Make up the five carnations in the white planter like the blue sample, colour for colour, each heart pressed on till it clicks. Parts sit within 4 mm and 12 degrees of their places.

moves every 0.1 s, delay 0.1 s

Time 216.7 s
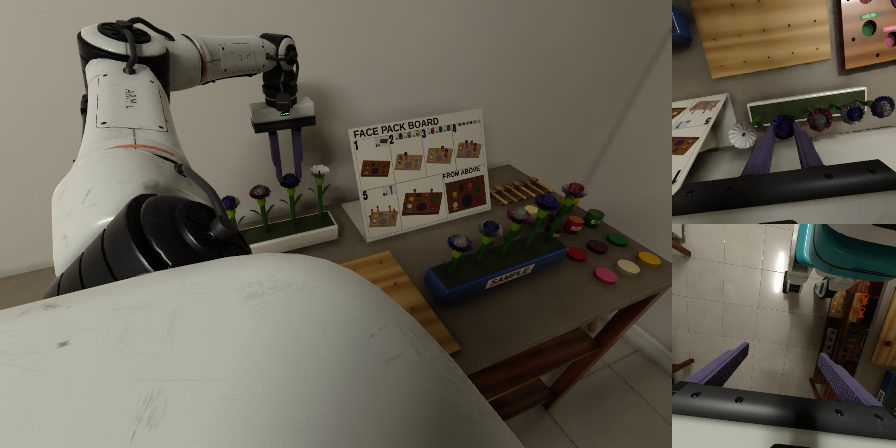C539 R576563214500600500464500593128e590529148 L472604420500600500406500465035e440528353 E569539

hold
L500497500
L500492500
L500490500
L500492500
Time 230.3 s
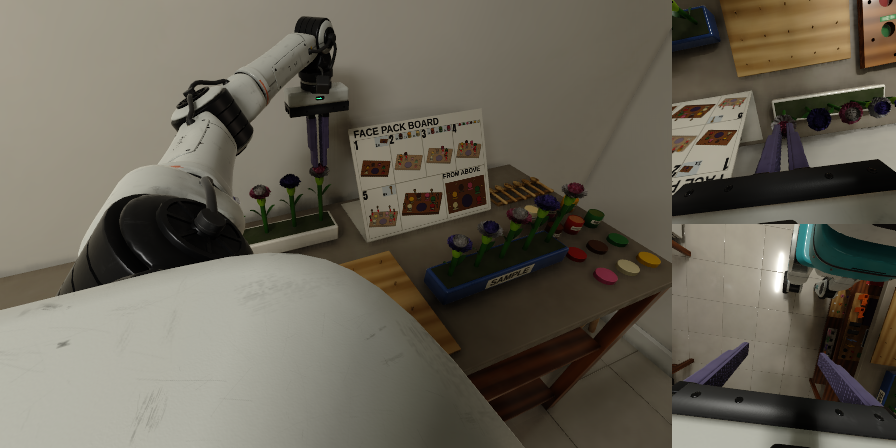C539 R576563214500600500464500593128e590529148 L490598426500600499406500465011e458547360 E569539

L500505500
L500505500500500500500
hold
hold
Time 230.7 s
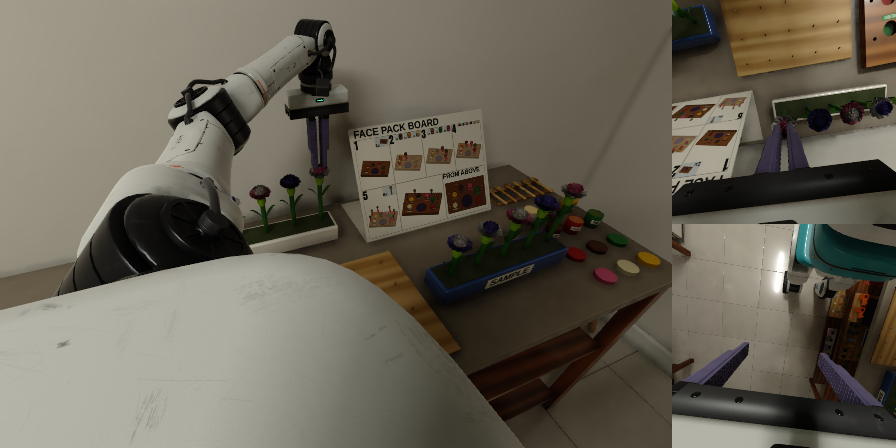C539 R576563214500600500464500593128e590529148 L490599426501600501406501465011e457547360 E569539

L500494499
L501483497
L505477485
L511478469500500500540
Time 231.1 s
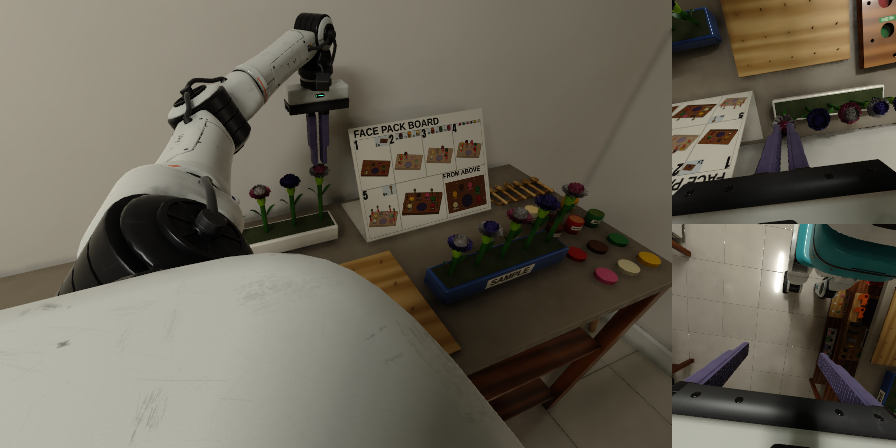C539 R576563213500600500464500593128e590529148 L490595425501600500406500465011e457546360 E569539

L516481459500500500540
L518484457499500500540
L515488463499500499540
L510492473499500499540
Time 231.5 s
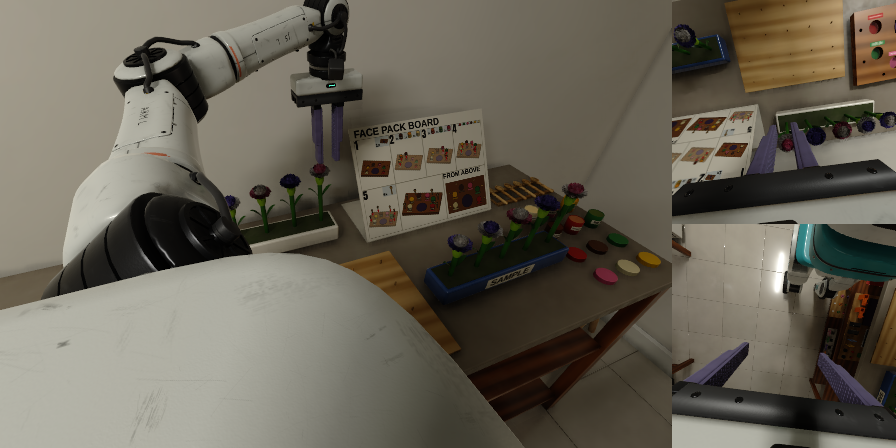C539 R576563214500600500464500593128e590529148 L497587409500600501406500465036e445533356 E569539

L505495486498500499530
L502498496
hold
L500501499500500500500
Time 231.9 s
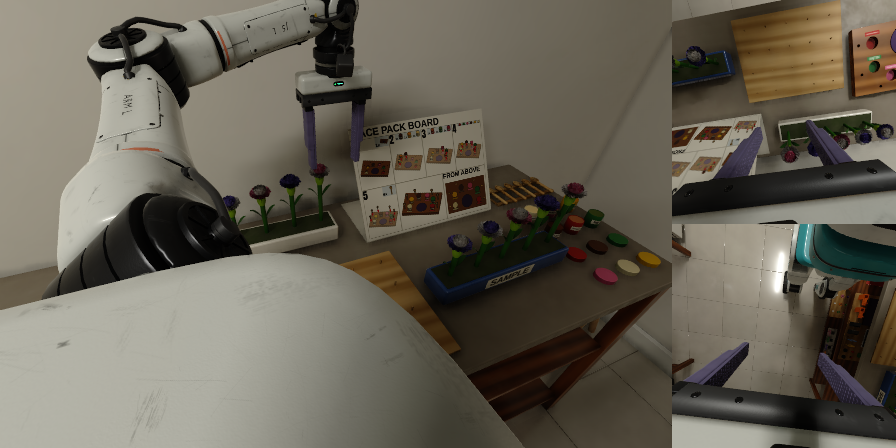C539 R576563214500600500464500593128e590529148 L499584402500600500406500465081e443529354 E569539

L500500499
hold
hold
hold
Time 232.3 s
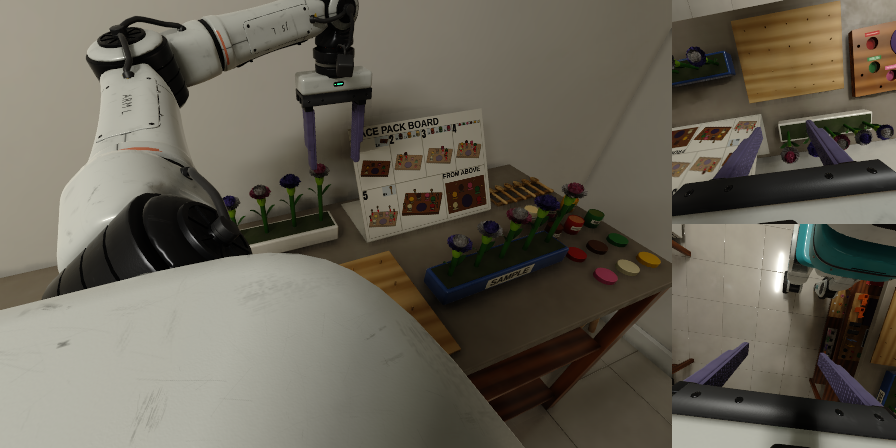C539 R576563214500600500464500593128e590529148 L499584402500600500406500465081e442529354 E569539

hold
hold
hold
hold
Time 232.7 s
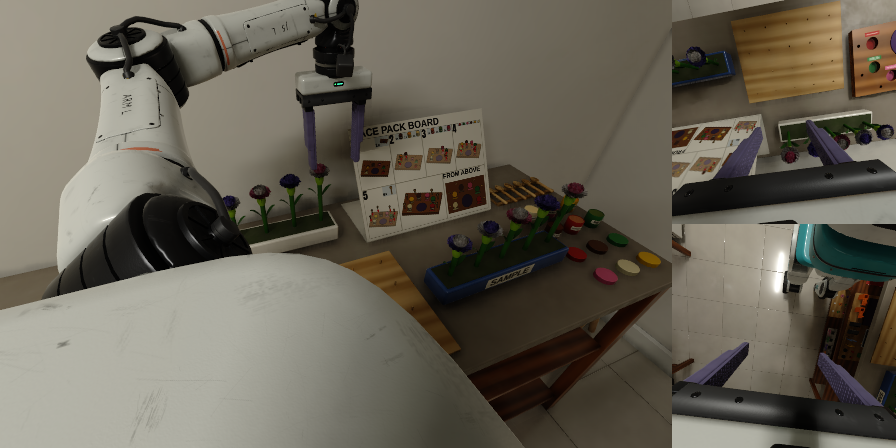C539 R576563214500600500464500593128e590529148 L499584402500600500406500465081e442529354 E569539

hold
hold
hold
hold
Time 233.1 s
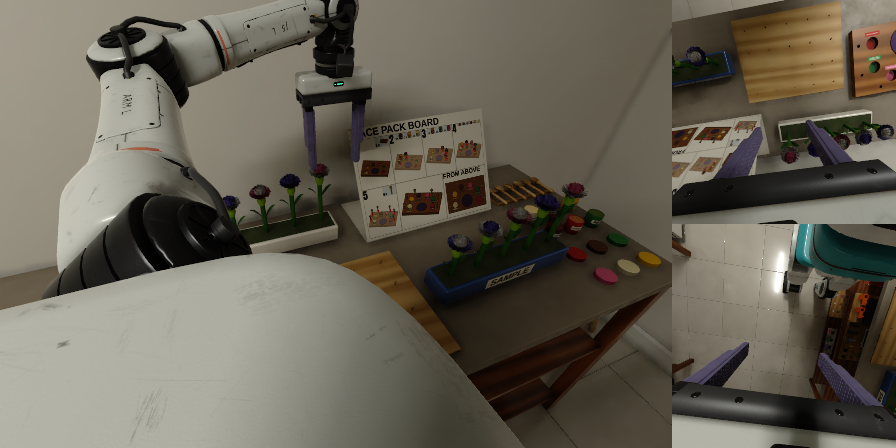C539 R576563214500600500464500593128e590529148 L499584402500600500406500465081e442529354 E569539

done
